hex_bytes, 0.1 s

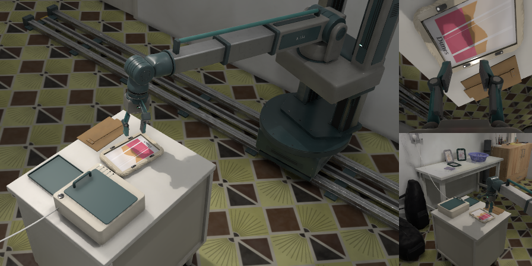R -157 1056 1193, -9 99 -6, -90 -11 -42, 46. Base. Camera 1128, 4 66 75, 100 -5 0

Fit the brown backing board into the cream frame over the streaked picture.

7D68758168017E08E6868800800800
